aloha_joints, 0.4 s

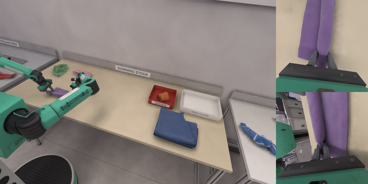R joints 92 17 -113 67 -32 97 -41, 550 -61 27, -77 22 -59, 61 -1 -79, 10. L joints 112 38 -125 117 -94 49 -14, 543 128 20, 21 -21 -96, -97 3 -22, 33. Torso joints 531. Base. Camera -236 -860 901, 76 18 -62, 29 -96 7
[1.960, 0.659, -2.187, 2.050, -1.644, 0.851, -0.251, 0.30, 1.608, 0.304, -1.978, 1.177, -0.565, 1.698, -0.714, 0.09, 0.531, 0.000, 0.000, 0.000]

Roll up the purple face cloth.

[1.967, 0.660, -2.185, 2.055, -1.646, 0.858, -0.247, 0.12, 1.606, 0.303, -1.978, 1.174, -0.562, 1.702, -0.714, 0.06, 0.530, 0.000, 0.000, 0.000]
